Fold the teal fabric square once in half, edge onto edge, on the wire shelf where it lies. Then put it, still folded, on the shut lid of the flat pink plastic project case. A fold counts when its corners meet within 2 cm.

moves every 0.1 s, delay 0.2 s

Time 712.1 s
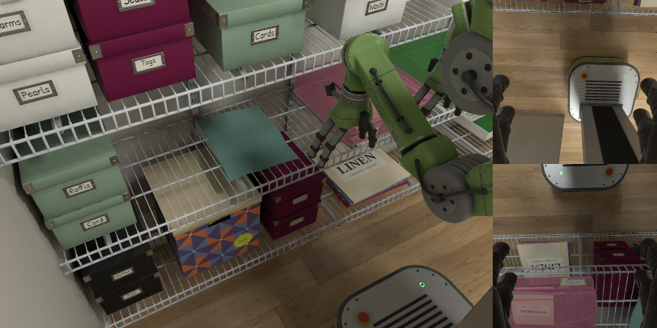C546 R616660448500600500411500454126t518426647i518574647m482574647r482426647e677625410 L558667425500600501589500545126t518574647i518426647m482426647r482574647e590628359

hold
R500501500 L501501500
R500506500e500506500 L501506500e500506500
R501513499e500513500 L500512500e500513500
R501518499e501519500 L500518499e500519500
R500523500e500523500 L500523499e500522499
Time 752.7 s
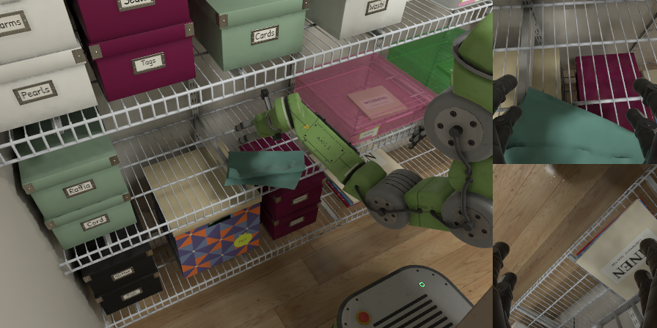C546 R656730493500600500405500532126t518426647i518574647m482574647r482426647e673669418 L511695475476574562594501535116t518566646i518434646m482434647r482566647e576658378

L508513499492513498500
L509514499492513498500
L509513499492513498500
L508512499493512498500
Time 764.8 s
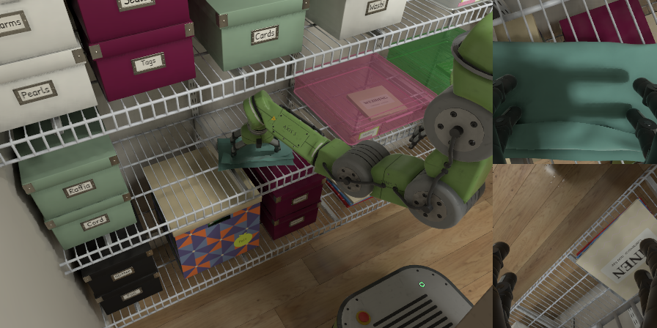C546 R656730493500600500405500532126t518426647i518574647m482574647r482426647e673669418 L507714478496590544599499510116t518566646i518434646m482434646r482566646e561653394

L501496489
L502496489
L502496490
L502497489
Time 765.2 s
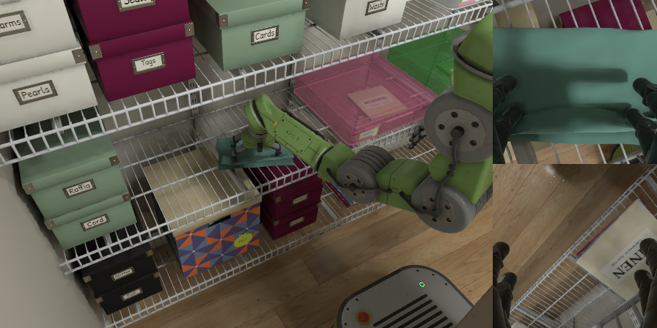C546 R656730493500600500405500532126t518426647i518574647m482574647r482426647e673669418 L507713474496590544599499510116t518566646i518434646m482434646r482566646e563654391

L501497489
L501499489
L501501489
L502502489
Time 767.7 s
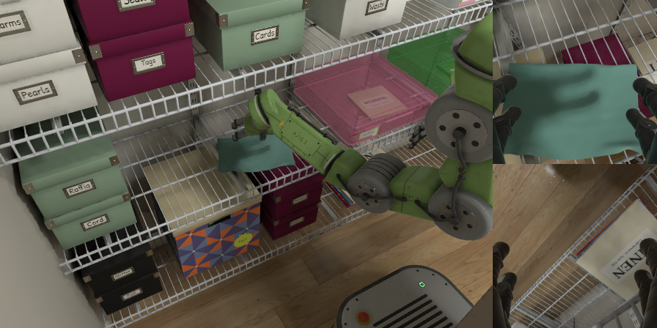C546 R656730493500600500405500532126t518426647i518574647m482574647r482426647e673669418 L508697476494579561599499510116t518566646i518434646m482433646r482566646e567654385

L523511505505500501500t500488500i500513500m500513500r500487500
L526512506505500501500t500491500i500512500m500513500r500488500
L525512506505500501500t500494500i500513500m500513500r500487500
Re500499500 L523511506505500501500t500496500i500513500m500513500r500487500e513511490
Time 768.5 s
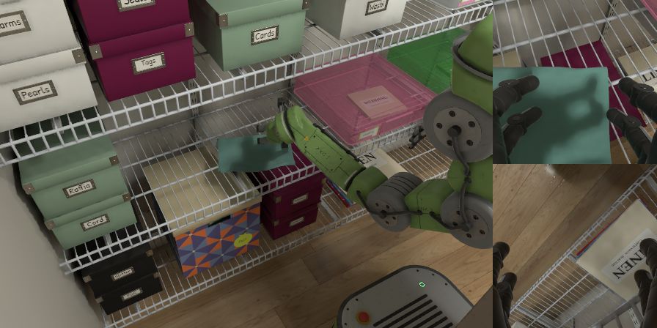C546 R656730493500600500405500532126t518426647i518574647m482574647r482426647e673669418 L524705481492572569599500511076t518550647i518458646m482459646r482542646e577660378

Lt500490500r500498500
Lt500499500i500505500m500505500r500495500
Lt500497499i500508499m500508499r500492499
Re500495500 Lt500497500i500499500m500500501r500500501e500494500
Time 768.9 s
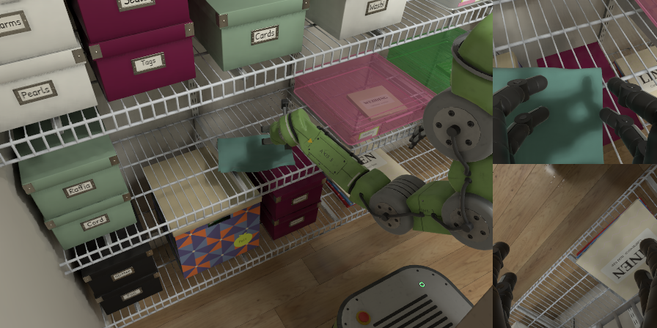C546 R656730493500600500405500532126t518426647i518574647m482574647r482426647e673669418 L526705481492571570599500511057t518538647i518465646m482465646r482535646e578661377

L499505499t500495500i500503500m500503500r500497500
L498513500t500498500i500496500m500496500r500504500
L498517500m500497500
L498514500501501500500i500497500
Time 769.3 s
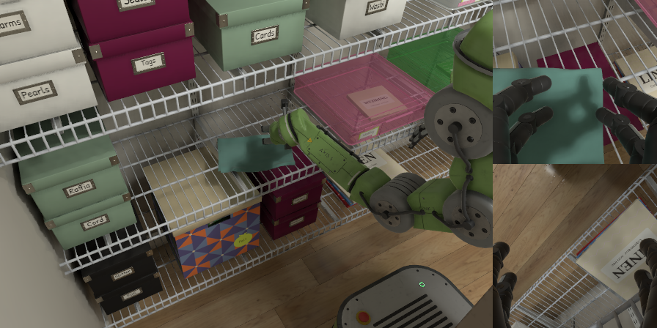C546 R656729493500600500405500532126t518426647i518574647m482574647r482426647e673667418 L526706481492571570599500511050t518534646i518469646m482469647r482531647e578659377

L499509499
L500502499
hold
hold
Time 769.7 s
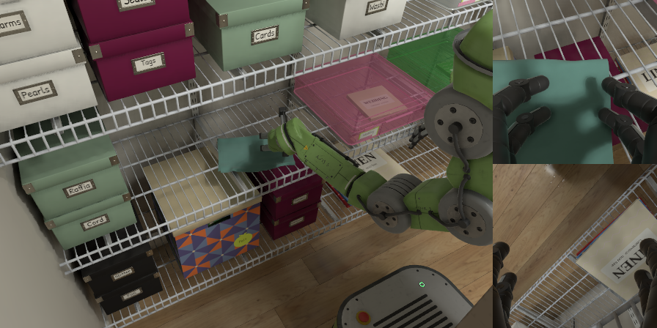C546 R656730493500600500405500532126t518426647i518574647m482574647r482426647e673667418 L525712482493570571600500510052t518534646i518466646m482466646r482534646e577661378

hold
hold
L500501499
L500502499
L500502499
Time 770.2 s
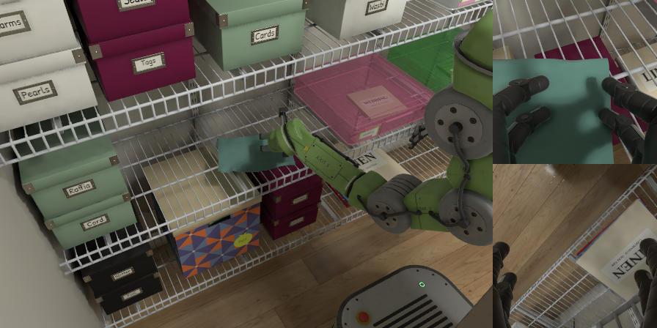C546 R656730493500600500405500532126t518426647i518574647m482574647r482426647e673667418 L525713481493570571600500510052t518534646i518466646m482466646r482534646e578661377

L500502500
L501502499
L501502499
hold
Lr500500501
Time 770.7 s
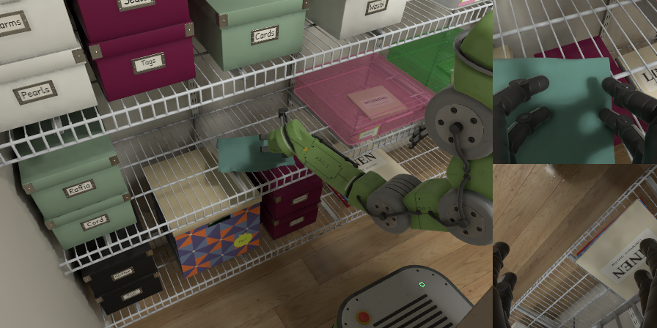C546 R656729493500600500405500532126t518426647i518574647m482574647r482426647e673667418 L525713481493570571600500510052t518534646i518466646m482466646r482534646e577661378

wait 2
Lt500497500i500503500m500504500r500496500
Lt500496500i500505500m500505500r500495500
Lt500496500m500505500
Lt500496500i500505500m500505500r500495500
Lt500496500i500504500m500505500r500495500
Lt500496500i500504500m500505500
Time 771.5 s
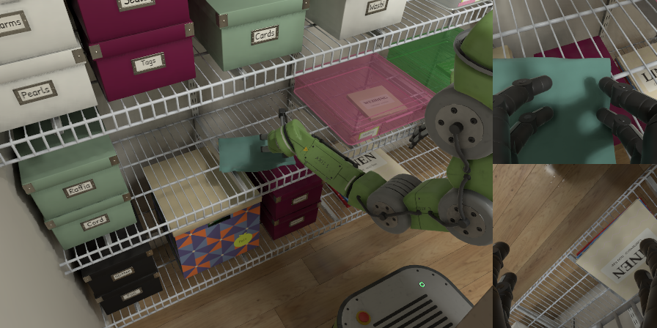C546 R656730493500600500405500532126t518426647i518574647m482574647r482426647e673667418 L525713482493570571600500510046t518531646i518469646m482469647r482532646e577661378

Lt500496500i500504500m500505500r500495500
Lt500496500i500504500m500505500
Lt500496500i500504500m500505500r500495500
Lt500496500i500504500m500505500
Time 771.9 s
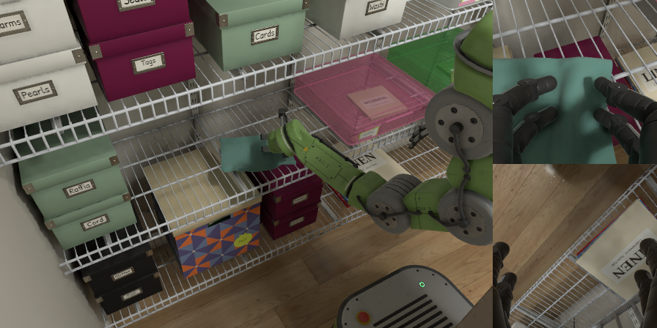C546 R656730493500600500405500532126t518426647i518574647m482574647r482426647e673667418 L525713482493570571600500510035t518525646i518475646m482475647r482528646e577661378

Lt500496500i500504500m500505500r500496500
Lt500496500i500504500m500505500r500496500
Lt500496500i500504500m500505500r500496500
Lt500496500i500504500m500505500r500496500
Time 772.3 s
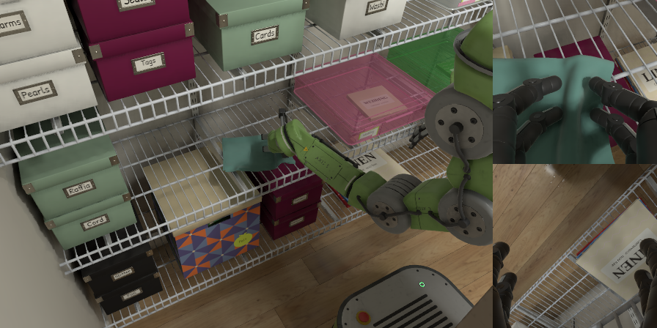C546 R656730493500600500405500532126t518426647i518574647m482574647r482426647e673667418 L525713482493570571600500510025t518520646i518480646m482480647r482524646e577661378

Lt500496501i500504501m500505500r500496501
Lt500496501i500504501m500505500r500496501
Lt500495500i500505500m500505500r500496500
Lt500494500i500506500m500505500r500495500
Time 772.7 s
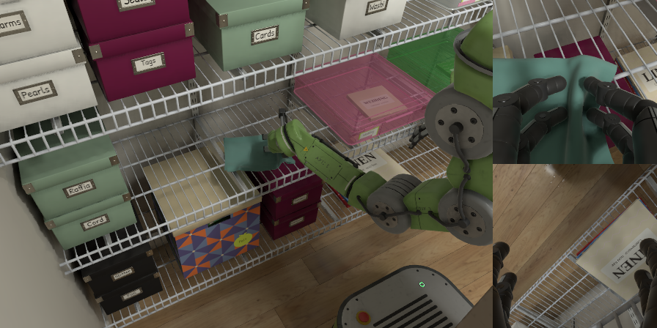C546 R656730493500600500405500532126t518426647i518574647m482574647r482426647e673667418 L525713482493570571600500510015t518515646i518484647m482486647r482520646e577661378

Lt500494500i500506500m500506500r500495500
Lt500495500i500506500m500506500r500495500
Lt500494499i500506499m500506499r500495500
Lt500494499i500506499m500506499r500495500
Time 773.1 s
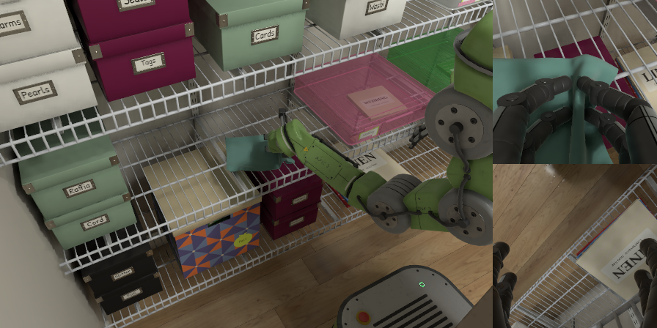C546 R656730493500600500405500532126t518426647i518574647m482574647r482426647e673667418 L525713482493570571600500510002t518508647i518490647m482491647r482515646e577661378

Li500507499r500495500
Lm500505500r500497500
Lt500495498i500508497m500506498r500494498
Lt500492497i500511495m500510496r500491497
Lm500510495
L501502499
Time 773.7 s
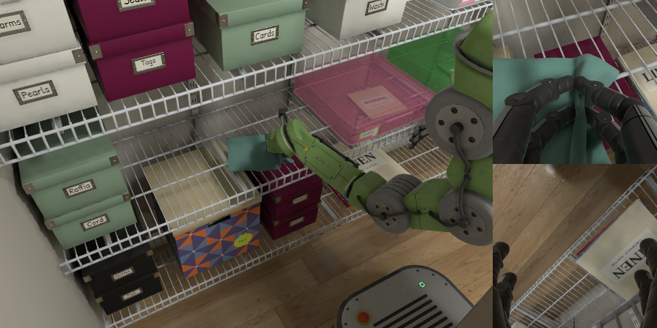C546 R656730493500600500405500532126t518426647i518574647m482574647r482426647e673667418 L525713482493570571600500510000t518504648i518493648m482496648r482513647e577661378

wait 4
L503493499503500500500
L506486498506499500500
L507480499508499501500
L508478500509500501500r500491497
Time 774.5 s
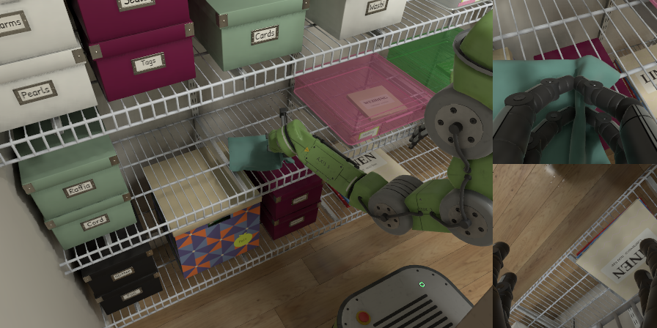C546 R656730493500600500405500532126t518426647i518574647m482574647r482426647e673667418 L526711481493568573600500510000t518504648i518493648m482496648r482512647e578661377

L508477504509500501500
L509478508508500501500
L511477515508501501500
L512476521509501501500
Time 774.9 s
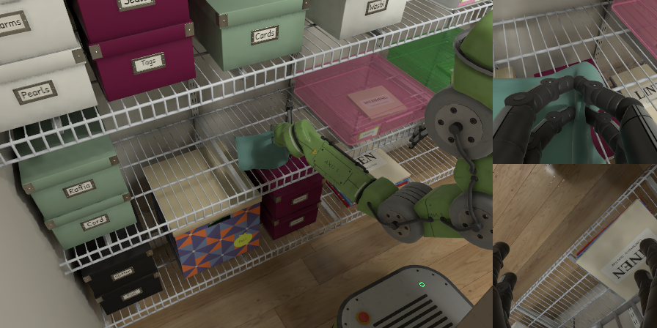C546 R656729493500600500405500532126t518426647i518574647m482574647r482426647e673667418 L529702483491558581599500511000t518504648i518493648m482496648r482512647e582661372

L513474526510501501500
L515473528510501501500
L515473528509501501500
L514474528509501501500
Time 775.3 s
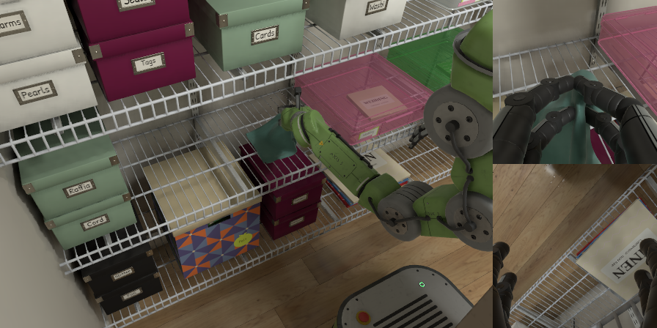C546 R656730493500600500405500532126t518426647i518574647m482574647r482426647e673667418 L534691493492547588600500509000t518504648i518493648m482496648r482512647e582661373

L512477525508501500500
L511481520507501500500
L509485515506501501500
L506489511504500501500
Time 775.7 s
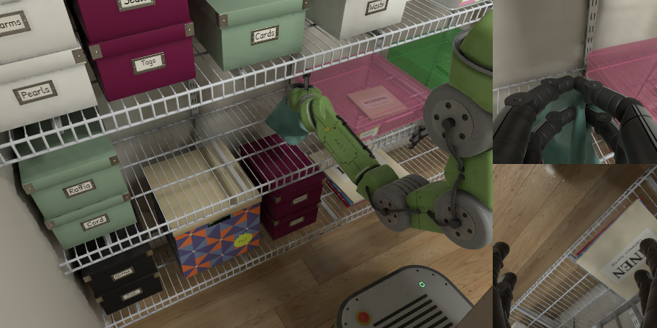C546 R656730493500600500405500532126t518426647i518574647m482574647r482426647e673667418 L540680505492536593600499508000t518504648i518493648m482496648r482512647e580661378

L503493505503500500500
hold
L500499499
hold
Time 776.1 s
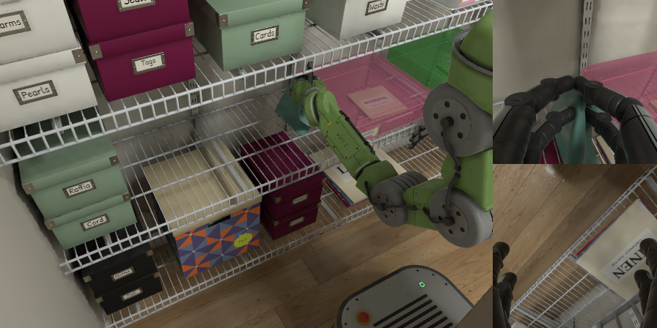C546 R656730493500600500405500532126t518426647i518574647m482574647r482426647e673667418 L542676509493531595600500508000t518504648i518493648m482496648r482512647e580661380

hold
L501500500
L506499507
L512497515
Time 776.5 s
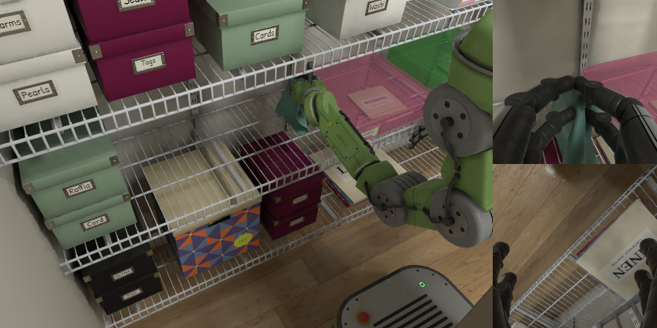C546 R656730493500600500405500532126t518426647i518574647m482574647r482426647e673667418 L542676509493531595600500508000t518504648i518493648m482496648r482512647e580661380

L518496523501501500500
L522496528
L524496532501501501500
L526495534502501501500
